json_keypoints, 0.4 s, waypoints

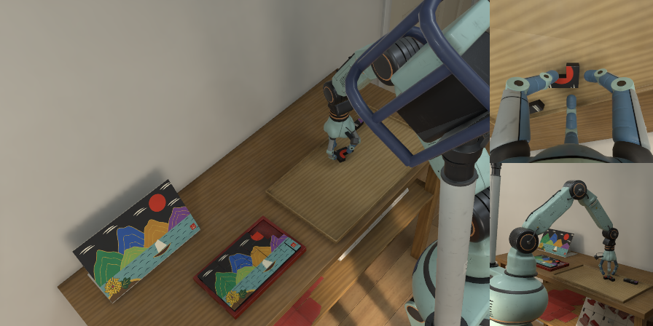R 484 -148 37, 0 0 -100, 78 63 0, 47, tips 0 -31 146, 27 15 146, -27 16 146. Base. Camera -226 748 1221, 56 -40 -73, -69 -71 -13
{"arm": {"points": [484.1, -147.9, 156.9, 458.0, -169.0, 36.9, 509.9, -126.9, 36.8], "thumb": [0.0, -31.3, 146.4], "index": [27.3, 15.4, 146.4], "middle": [-27.3, 15.8, 146.2]}, "base": [0.0, 0.0, 0.000]}

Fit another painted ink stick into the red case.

{"arm": {"points": [484.2, -147.6, 143.6, 458.0, -168.8, 23.7, 510.1, -126.6, 23.6], "thumb": [0.0, -30.9, 146.5], "index": [27.7, 15.5, 146.5], "middle": [-27.4, 15.9, 146.2]}, "base": [0.0, -0.2, 0.000]}
